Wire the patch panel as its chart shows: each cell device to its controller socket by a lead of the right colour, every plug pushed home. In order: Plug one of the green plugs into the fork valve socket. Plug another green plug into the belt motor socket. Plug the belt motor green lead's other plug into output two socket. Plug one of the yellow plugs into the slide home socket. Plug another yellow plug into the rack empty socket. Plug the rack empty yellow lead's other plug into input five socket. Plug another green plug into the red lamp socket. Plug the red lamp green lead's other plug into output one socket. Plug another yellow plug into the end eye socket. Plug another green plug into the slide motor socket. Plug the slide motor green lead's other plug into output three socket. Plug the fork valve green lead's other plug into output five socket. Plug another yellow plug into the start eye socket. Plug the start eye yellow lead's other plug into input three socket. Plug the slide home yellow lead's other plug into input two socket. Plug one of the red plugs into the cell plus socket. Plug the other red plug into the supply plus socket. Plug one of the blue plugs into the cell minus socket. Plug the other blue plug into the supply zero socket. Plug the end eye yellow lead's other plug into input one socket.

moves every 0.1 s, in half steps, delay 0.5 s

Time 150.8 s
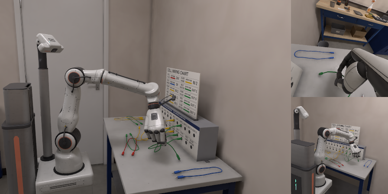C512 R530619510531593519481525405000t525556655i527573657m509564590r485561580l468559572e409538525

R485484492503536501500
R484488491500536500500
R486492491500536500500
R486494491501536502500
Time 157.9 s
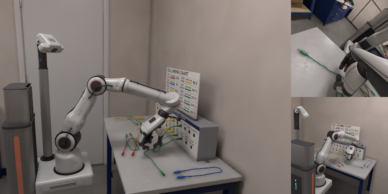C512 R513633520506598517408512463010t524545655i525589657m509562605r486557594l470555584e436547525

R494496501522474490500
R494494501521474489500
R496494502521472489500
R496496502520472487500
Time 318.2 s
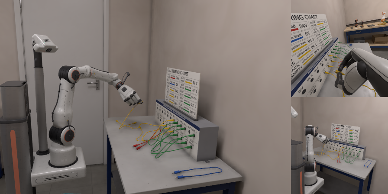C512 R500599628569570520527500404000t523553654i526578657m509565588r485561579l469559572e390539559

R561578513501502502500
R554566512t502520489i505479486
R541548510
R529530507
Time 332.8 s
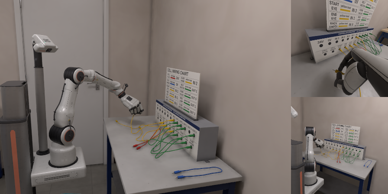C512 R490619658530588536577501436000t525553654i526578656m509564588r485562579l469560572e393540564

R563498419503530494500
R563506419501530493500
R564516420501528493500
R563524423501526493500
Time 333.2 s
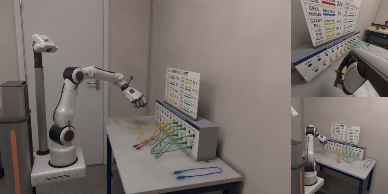C512 R500605644541586531560501420000t525553654i526578656m509564589r485561579l469559572e394540563

R561534440501522493500
R559542466500518496500
R547538486
R529526496499504498500
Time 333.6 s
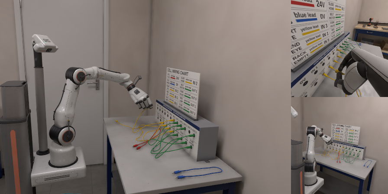C512 R515605626550583524540502409000t525553654i526578657m509564589r485561579l469559572e399541563

R513512500
R504506500
R502504499t503516491i503485491m500500499
R502500499t503512494i502489494m500501498r500501498l500501499
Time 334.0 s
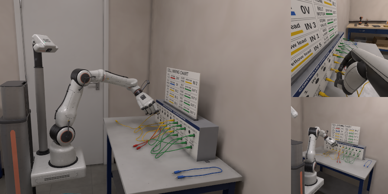C512 R529613615556581517527501404000t525553654i526578657m509564589r485561579l469559572e407544567

Rt503509496i502492496r500501499
R499498498m500500501
Rr500500501l501499501
hold
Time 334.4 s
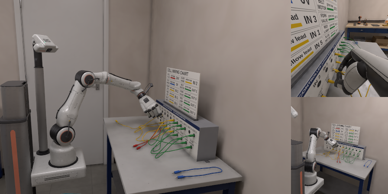C512 R532616616557581516526501403000t525553654i526578657m509564589r485561579l469559572e408545568

hold
R502496499498500505500
R504494500495500516500
R507496501493500522500
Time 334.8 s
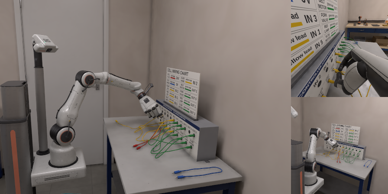C512 R533616616557581516526501403000t525553654i527578657m509565588r485562578l468560571e409546569

R508496502494500523500t502511495i501491495
R508496502495500521500t502513494i501489493
R507496501495500521500t502511495i501491495
R506496499496500518500t503513494i502489494
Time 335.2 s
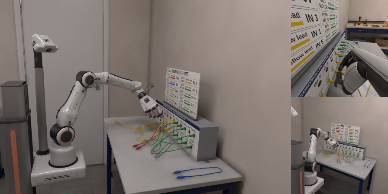C512 R533616616552584514526501403000t525553654i527578657m509564589r486562579l468559572e411547570

R506496499496500514500t503511495i502491495
R507496501498500508500t503513494i502489494
R510498502t503509496i502492496
R510498502
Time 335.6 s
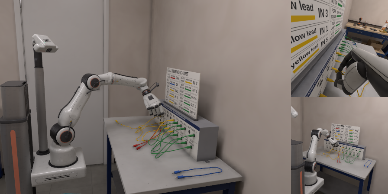C512 R534616616537592510526501403000t525553654i526578657m509564589r486562579l468559572e418552574

R507498501500498500500
R505498502i501492495
R504498500
R506498499
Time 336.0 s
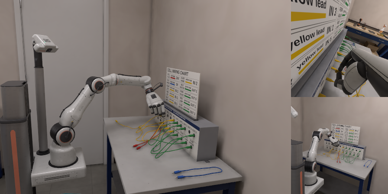C512 R535615617530595508525501403000t525553654i526578657m509564589r486562579l468559572e422556577

R506498499
R506498499
R506498499
R504498500
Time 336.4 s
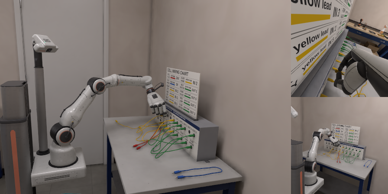C512 R537616617530595508526500403000t526553654i526578657m509564589r486562579l468559572e424557578

Rt502512495i502490495
Rt502514493i502488493
R501498497t503516492i503486492
Rt504518490i504483490
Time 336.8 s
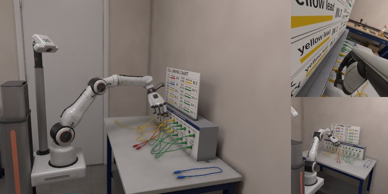C512 R538615618530595509526500403000t525553654i526578656m509564589r486562579l468559572e425558578

Rt504520490i504482489
Rt504521489i504481489
R501498497500502500500
R504498500500504500500
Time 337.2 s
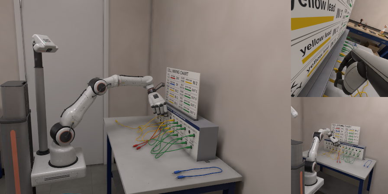C512 R539615618530595509526500403000t525553654i526578656m509564589r486562579l468559572e425558579

R510498502500506500500
R513498502500506500500
R512498501502504499500
R512498501
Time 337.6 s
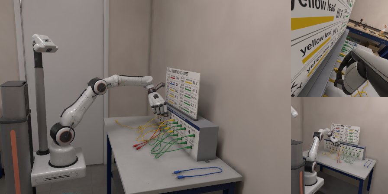C512 R539615618530595508526501403000t525553654i526578657m509564589r486562579l468559572e425558579

R514498501499502498500
R515498503t504520489i504480487
R515498503
hold
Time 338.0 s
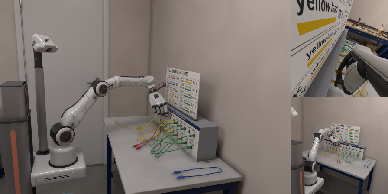C512 R540615619530595508522501402000t524554654i526578657m509564589r486562579l468559572e428561581

hold
hold
hold
R507498501t503510495i501489494
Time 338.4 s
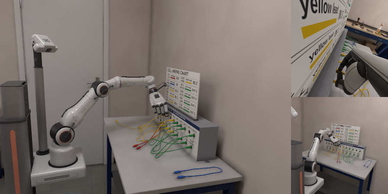C512 R541615619531595507520501402000t521554654i527579657m509564589r486562579l468559572e429563582

R504498500t500499500i500499500
R500498500i500501500
R497498499t501498500i501502500
R491498496500498500500t500498500i500502500
R485498492502496499500t500497500i500502500
R477498492501496497500t502494500i499507499m500498506r500497504l501498505
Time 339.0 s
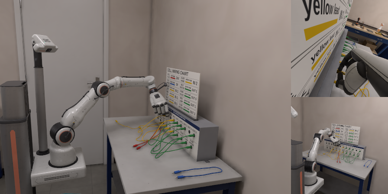C512 R542615619531595507520501402000t520554654i526579657m509564589r486562579l468559572e429563582

R475500491501496497500t503495501i499506499m500497510r500498504l501498504
R479500491501496497500t503497501i499503500m500497511r500497509l501498508
R485498492i499500500m500500509r500499506l501499505
R488498495500498500500t501500500m500501506
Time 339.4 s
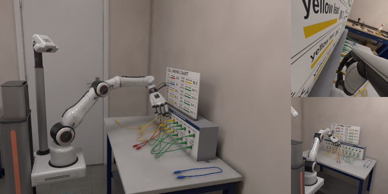C512 R540615619531595508522501402000t520551654i527582658m509564589r486562579l468559572e427560580

R494498497500498500500t501500500m500500503r500500503l500500502
Rm500500502r500500503l500500502
Rr500500503l500500502
Rr500500503l501500502
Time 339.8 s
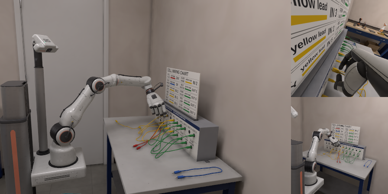C512 R536615617533594509525501403007t523547655i526587657m509561601r486558588l469556580e422555577

Rr500499502
Rt500503500i500497500l501499502
Rt500505500i500495500r500499501
R498498496i500495500
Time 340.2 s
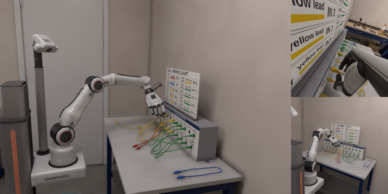C512 R535615617533594510526501403007t524546655i525587657m509561605r486558591l469556582e421554576

Rt500503500i501495500
Rt500503500i501495500
Rt500503500i501494500
Rt500504500i500494500
Rt500504500
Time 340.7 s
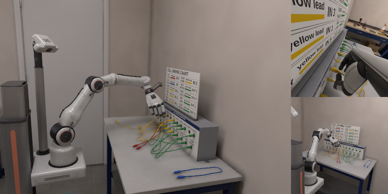C512 R535616617533594509526501403002t524550655i525584657m509561605r486557594l470555585e421554576

Rt500504500
Rt501503498i501495497r500500499
Rm499500498r500500498l500501498
Rt501504498i501494497m500500497r500501497l500501497
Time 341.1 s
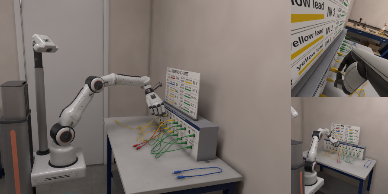C512 R535615617533594509526501403000t524554655i526577657m509561605r486557594l470555585e421554576

Rt500505498i501494497m500500497r500501497
Ri501493497m500500497r500501497l501500498
Rt501507496m500500497r500500497l501500498
R502498499i502492496
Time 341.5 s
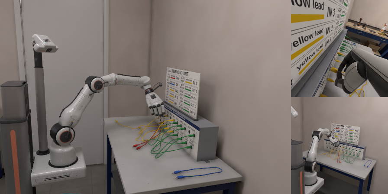C512 R535615617533594509526501403000t524555655i526576657m509561605r486557594l470555585e421554576

R505498502
R507498501t501508496i502491495m500500498r500501498l500501499
R510496502
R513496502t502510495i502490494l500500498
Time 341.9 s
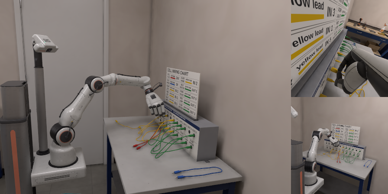C512 R535615617533594509525501403000t524555655i526575658m509562601r486558590l470556581e421554576

R515498503
R515498503t502511495i502488493m500501499r500500499
R511498503
Rt502512494i502487492m500500498r499501498l501501499
